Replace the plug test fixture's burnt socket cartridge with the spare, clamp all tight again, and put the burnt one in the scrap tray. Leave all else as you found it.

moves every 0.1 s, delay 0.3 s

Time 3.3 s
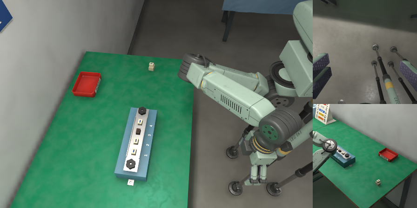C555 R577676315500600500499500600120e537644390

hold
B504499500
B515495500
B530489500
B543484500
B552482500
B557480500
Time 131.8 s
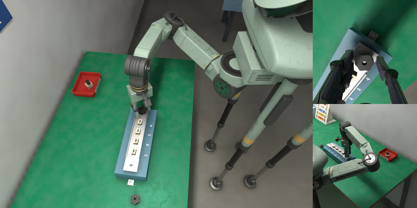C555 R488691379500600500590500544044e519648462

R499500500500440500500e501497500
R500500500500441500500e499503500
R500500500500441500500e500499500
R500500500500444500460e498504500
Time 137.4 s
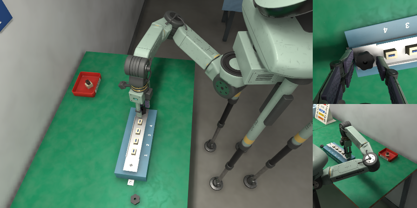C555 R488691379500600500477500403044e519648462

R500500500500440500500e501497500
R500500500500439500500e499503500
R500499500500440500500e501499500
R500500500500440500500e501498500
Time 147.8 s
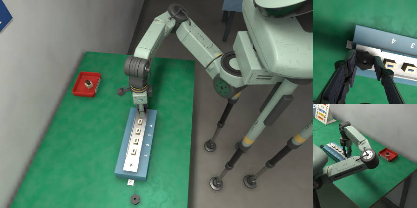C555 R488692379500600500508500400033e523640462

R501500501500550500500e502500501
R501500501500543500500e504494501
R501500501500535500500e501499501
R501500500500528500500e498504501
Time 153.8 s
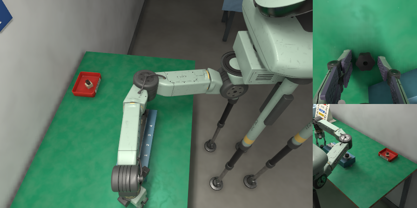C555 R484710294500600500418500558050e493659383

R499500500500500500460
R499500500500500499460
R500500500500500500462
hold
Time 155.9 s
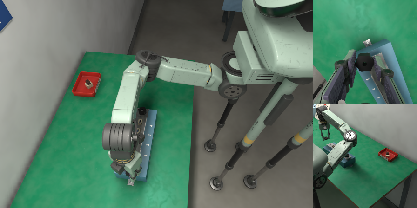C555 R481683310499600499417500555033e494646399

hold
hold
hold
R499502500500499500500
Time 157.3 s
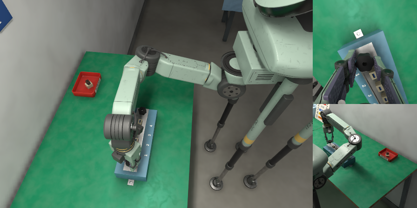C555 R480688320499600500415499553033e493649407

R500504500
R501504500
R501504500
R500505500
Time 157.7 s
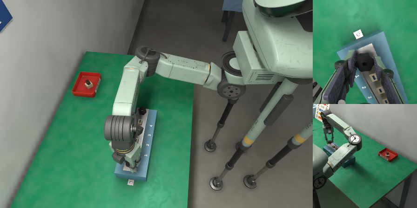C555 R480689320499600500415499553033e493650407

R499504500
hold
R500501500499499499500
hold
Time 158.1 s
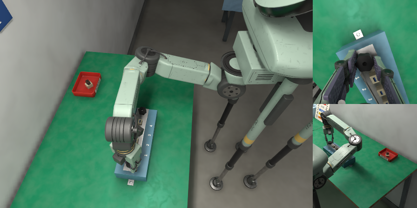C555 R480691320499600500415499553033e493651407

hold
R500501500500525500500
R500501500500549500500
R500501499500559500500
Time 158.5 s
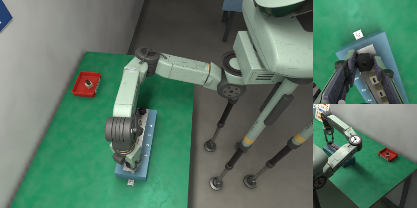C555 R480691320500600500415500553033e493651408

R500501499500561500500
R500501499499561500500
R500501499499561500500
R500501499499562500500
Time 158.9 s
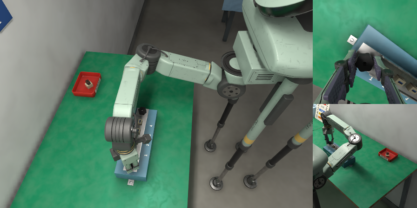C555 R480691321500600500465499594033e494648408

R500501498499562500500
R500501498499562500500
R500501498499562500500e502496500
R500501498499562500500e500499500
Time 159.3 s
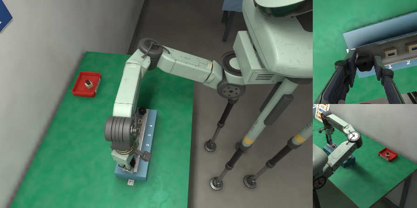C555 R480691321500600500549500587033e496643409

R500501498499560500500e499502500
R500501498500562501500e499501500
R499501498500562500500e500500500
R499501498499561500500e499502500
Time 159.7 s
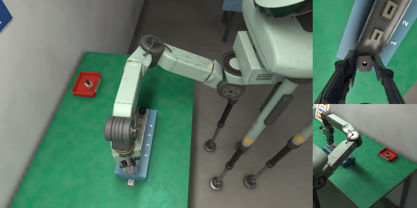C555 R480691321500600500596499528033e497639409

R499501498499560501500e501498500
R499501498500562501500e499502500
R499501498500562501500e500501500
R499501499500562501500e500501500
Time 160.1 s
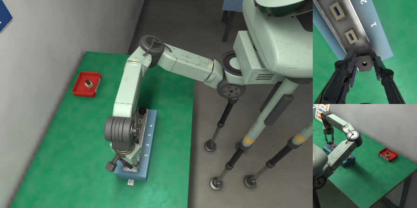C555 R480691321501600500576500435033e497639409

R498501499500561501500e500501500
R499501499500561500500e501496500
R499501499500560500500e499501500
R499501499500560501500e500500500
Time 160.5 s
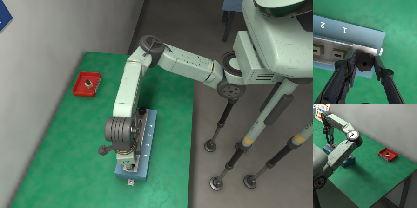C555 R480692321500600500509500400033e497640409

R499501500500558500500e502495500
R499501500500537500500
R499501500500515500500
hold
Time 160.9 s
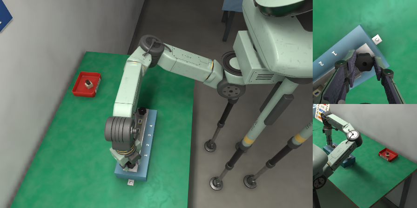C555 R480692320500600500422500437033e497639409

hold
R500500500500500500500
hold
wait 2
R499501500500498500514
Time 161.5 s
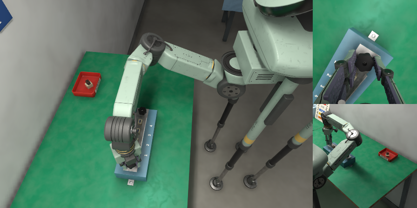C555 R480692320500600500410500457033e498637409

R499501500500493500511
R500500500500473500500
R500498500500453501500
R500499500500443501500
R500500500500441500500
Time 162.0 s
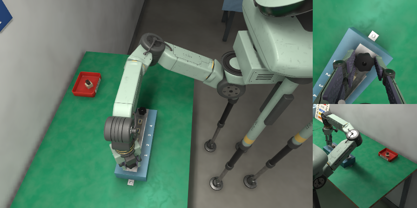C555 R480692320500600500411500455037e497638409

R500500500501441500500
R500500500500439500500
R501500500500440500500e495516498
R500500500500439500500e495516498
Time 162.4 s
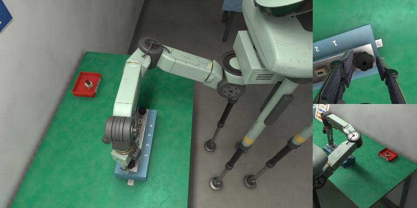C555 R480691320500600499457499410044e495643409

R500500500500441500500e498506498
R500500500500442500500e501497500
R501500500500440501500
R501500500500440501500
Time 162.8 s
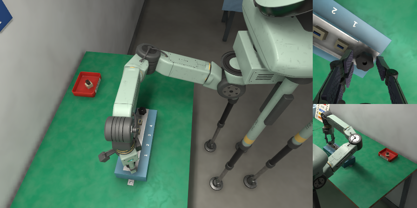C555 R480691321500600500551500414044e493649408

R500501500500441500500e500498500
R500500500500441500500e501496500
R500499500500439500500e499502499
R500501500500440500500e500498499
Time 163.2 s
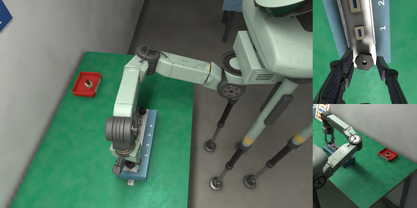C555 R480691320500600500598500482044e493650408

R499501500500440500500e501496500
R500500500500440501500
R500499500500440500500e499503499
R499500500501440500500e501496499
